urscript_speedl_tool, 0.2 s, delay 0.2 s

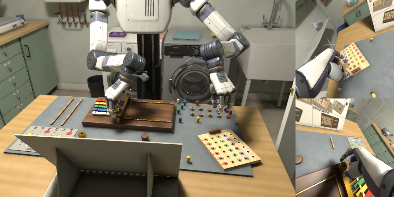R -138 555 894, 1 100 0, -81 1 -58, 13, tips 0 27 125, 30 65 126, 7 44 71, -10 41 64, -21 41 57. L 259 502 832, 0 100 0, -30 0 95, 12, tips 11 -26 124, 21 -72 125, 6 -34 78, -12 -67 121, -18 -33 68. Base. Camera 1490, -1 48 88, 100 2 0

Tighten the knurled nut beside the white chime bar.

speedl(in_tool([0.000, 0.000, 0.000, 0.00, 0.00, 0.00]), a=5) # right
rq_move(255) # right
set_thumb([0.029, 0.028, -0.008]) # right
set_index([-0.018, -0.030, -0.008]) # right
set_middle([0.000, 0.000, 0.000]) # right
set_ring([0.000, 0.000, 0.000]) # right
set_little([0.000, 0.000, 0.000]) # right
speedl(in_tool([0.000, 0.000, 0.000, 0.00, 0.00, 0.00]), a=5) # left
rq_move(224) # left
set_thumb([0.000, 0.000, 0.000]) # left
set_index([0.000, 0.000, 0.000]) # left
set_middle([0.000, 0.000, 0.000]) # left
set_ring([0.000, 0.000, 0.000]) # left
set_little([0.000, 0.000, 0.000]) # left
set_base([0.000, 0.000, 0.00])
